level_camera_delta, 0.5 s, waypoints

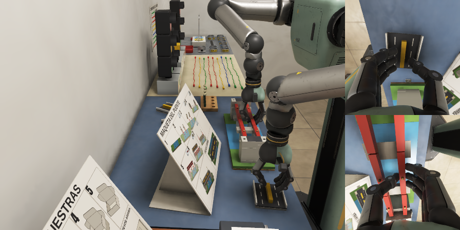R 316 537 1079, 6 100 -1, 100 -6 -6, 9, tips 0 -14 145, 23 13 146, 0 12 146, -23 12 146. L 286 576 713, 0 100 0, -99 0 17, 24, tips 0 22 145, 23 -20 146, 0 -20 147, -23 -20 146. Base. Camera 636, -1 43 90, 100 3 0

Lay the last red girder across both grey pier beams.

R500493500500500500503t500498500i500501500m500501500r500501500 L500500500500500500499t500500500i500501500m500500500r500500500 B500500500
